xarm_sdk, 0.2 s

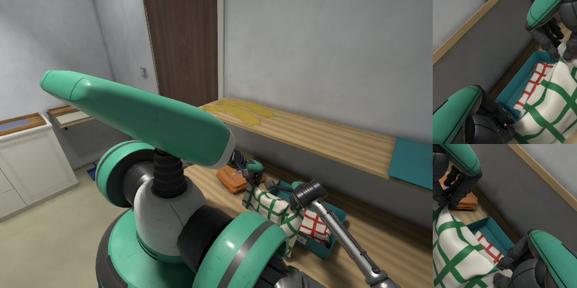R 415 -159 237, 13 5 -99, 93 35 14, 0, tips 17 34 123, 21 50 125, 3 45 124, -13 48 122, -28 50 110. L 419 3 234, 12 -5 -99, -91 39 -13, 0, tips 17 -39 123, 22 -52 126, 4 -48 126, -13 -47 122, -28 -49 110. Base. Camera -131 -295 786, 63 59 -51, 68 -74 -1
right.set_servo_cartesian([415.2, -158.8, 237.1, 172.2, -0.2, 110.5])
right.set_gripper_position(0)
right.move_thumb(17.1, 34.0, 123.1)
right.move_index(20.8, 49.9, 125.5)
right.move_middle(2.9, 44.8, 124.4)
right.move_ring(-12.5, 47.9, 121.8)
right.move_little(-28.1, 49.5, 109.7)
left.set_servo_cartesian([418.7, 3.5, 233.5, -172.5, 0.0, -113.3])
left.set_gripper_position(0)
left.move_thumb(16.9, -39.2, 122.7)
left.move_index(21.8, -51.6, 126.0)
left.move_middle(3.9, -47.6, 126.2)
left.move_ring(-12.6, -46.9, 121.8)
left.move_little(-27.9, -48.8, 109.6)
base.move(0.0, 0.0, 0.0)

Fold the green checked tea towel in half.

right.set_servo_cartesian([415.4, -157.6, 237.2, 172.2, -0.1, 110.5])
right.move_thumb(18.2, 60.0, 112.5)
right.move_index(19.2, 30.9, 116.4)
right.move_middle(4.4, 39.2, 120.2)
right.move_ring(-12.1, 47.4, 121.9)
right.move_little(-28.0, 49.5, 109.7)
left.set_servo_cartesian([418.9, 4.8, 233.4, -172.5, -0.1, -113.4])
left.move_thumb(18.1, -63.9, 111.1)
left.move_index(19.1, -30.1, 115.8)
left.move_middle(4.6, -38.6, 119.9)
left.move_ring(-12.5, -47.4, 121.8)
base.move(-0.3, -37.8, 0.0)
